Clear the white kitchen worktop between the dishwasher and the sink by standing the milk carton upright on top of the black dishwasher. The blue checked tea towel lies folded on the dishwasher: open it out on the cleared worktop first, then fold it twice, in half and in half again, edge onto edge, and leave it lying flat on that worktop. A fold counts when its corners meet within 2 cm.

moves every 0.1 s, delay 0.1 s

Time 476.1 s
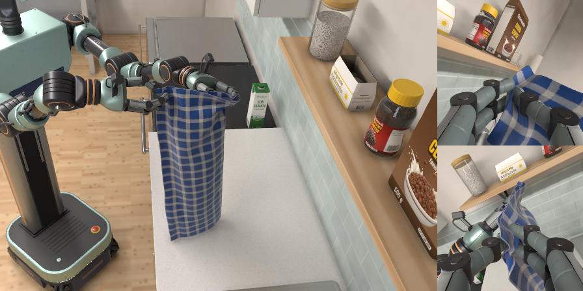C543 R481663462595518527518540410000t500492646i512506648m488506648e376704483 L523668471565483426426460445000t500508646i512497648m488496646e437714567

hold
hold
hold
hold
R498499503499500499500 L498500504
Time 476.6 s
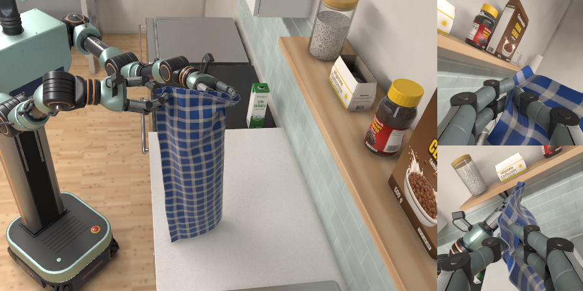C543 R481663462595518527518540410000t500492646i512506648m488506648e376704483 L523668471565483426426460445000t500508646i512497648m488496646e437714567

R499499505497500499500 L499501506500498500500
R500501509495499499500 L500502509500496500500
R500501512494498498500 L499502511499495500500
R501502513492498497500 L500504513499494501500
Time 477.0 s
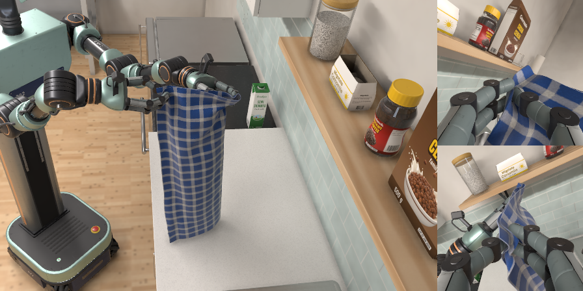C543 R481663464595518526519536409000t500492646i512506648m488506648e377705484 L524668473567483428428460443000t500508646i512497648m488496646e437717567

R501501514491498497500 L500503515499493500500
R501502515492498499500 L500504516498493500500
R500502515493498501500 L501505515495495500500
R500502515494497503500 L501506516493497500500
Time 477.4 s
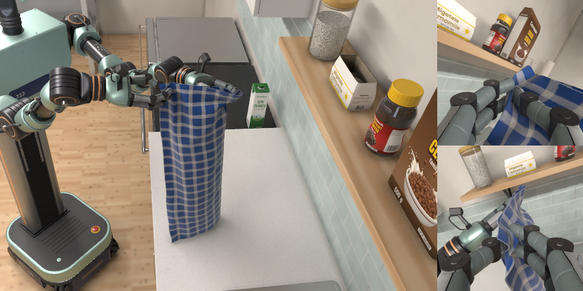C543 R482664469595518527522524406000t500492646i512506648m488506648e379708486 L524670479573482435434459437000t500508646i512497648m488496646e435724566

R500503515496496505500 L501506516491499500500
R500502515497496506500 L500506516490500499500
R499503515497496506500 L500506515489499499500
R498503515498495505500 L499507515490498500500
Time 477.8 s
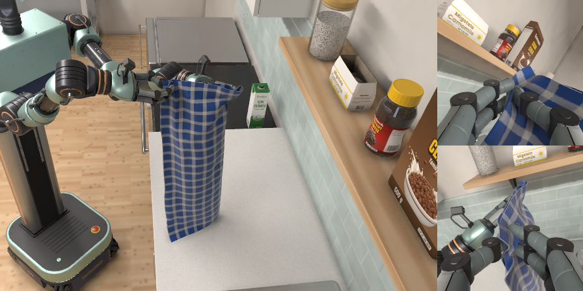C543 R483666475592527530526520405000t500492646i512506648m488506648e380705489 L525673485575473439435451442000t500508646i512497648m488496646e434733568

R498504514499495504500 L498506515493498500500
R497505515499495503500 L497507516495496499500
R496507516499494502500 L497507516497494499500
R496508516500493501500 L496507516499494500500
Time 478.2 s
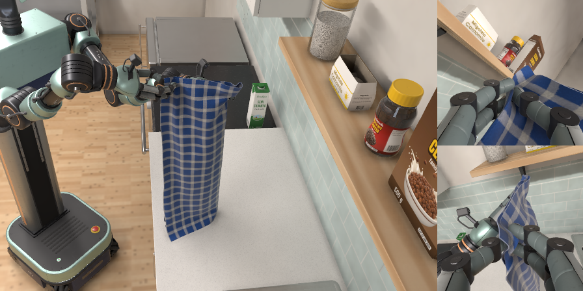C543 R483668481587533536531519407000t500492646i512506648m488506648e381702491 L525677491577466445437445445000t500508646i512497648m488496646e432741569

R496507516500493500500 L496507516500494500500
R495508516500493500500 L496508516500494500500
R494508516500493500500 L496508516500494500500
R494509516500492500500 L496509517
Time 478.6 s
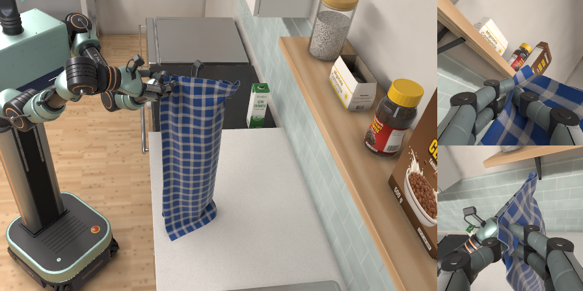C543 R483672488583534545541519411000t500492646i512506648m488506648e382705492 L524681498581465452441445441000t500508646i512497648m488496646e429748570

R494510516500492500500 L495510517500497500500
R494511516500493500500 L495511517
R493510516500493500500 L495511516
R494509514500493500500 L496509515
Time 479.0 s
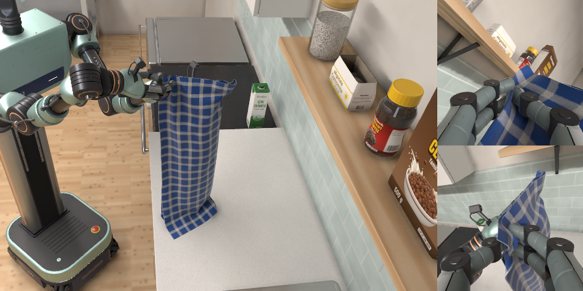C543 R481677495577534554550519416000t500492646i512506648m488506648e383710493 L522685505583465456444445438000t500508646i512497648m488496646e426755572

R494507512500494499500 L497508513
R495506509500496500500 L498505509
R496504506500497500500 L499503506
L499501503
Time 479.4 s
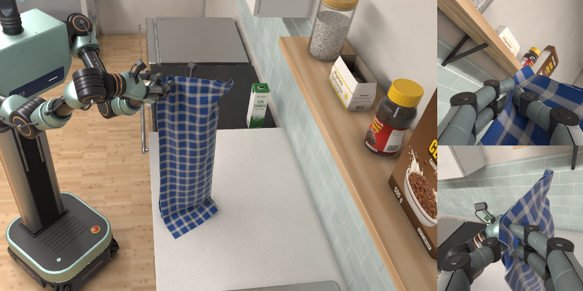C543 R480681500573534560557519420000t500492646i512506648m488506648e384714494 L520689510583465456444445438000t500508646i512497648m488496646e424760575

hold
L500499501
L500499501
hold
